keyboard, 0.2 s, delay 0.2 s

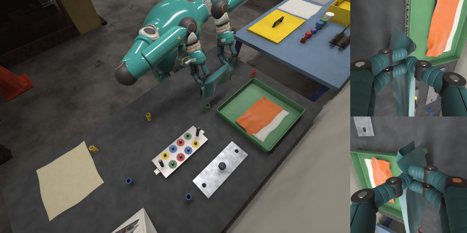R 99 560 529, 30 89 -34, -59 45 67, 0, tips 0 -4 142, 12 8 144, -12 7 145. L 239 560 652, 31 89 -34, 58 -46 -67, 0, tips 0 4 142, 12 -10 146, -12 -9 144. Base. Camera 777, -5 86 52, 100 5 0

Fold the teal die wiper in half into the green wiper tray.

R> d31 s8 k2 l1 L> d31 s8 k2 l1
